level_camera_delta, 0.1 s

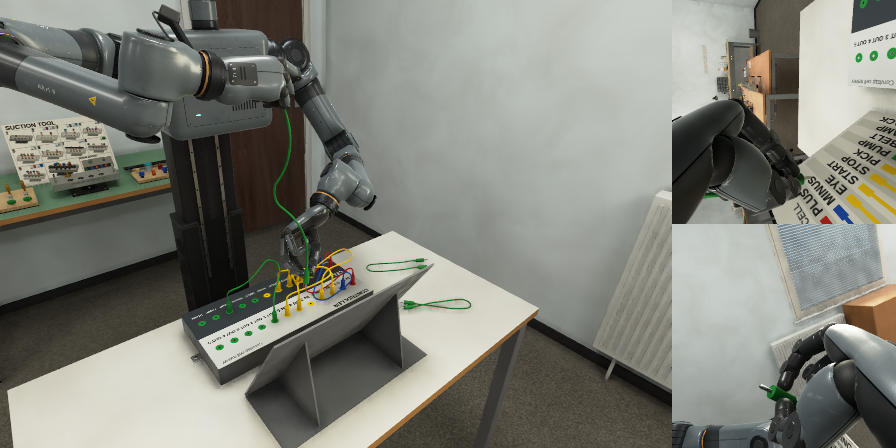R -95 122 706, 18 50 84, 97 -21 -9, 0, tips 18 34 108, 25 56 109, 6 45 65, -13 42 58. L -56 481 705, 19 70 -69, 97 -2 24, 1, tips 18 -36 124, 24 -50 124, 6 -57 125, -13 -42 58. Base. Camera 763, 1 46 89, 100 -2 0

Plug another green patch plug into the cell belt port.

R478519476490499494500t501503499i500497498m500500500r500500500 L493488508500500501499t500493498i500502499m500506498r500500500 B500500500
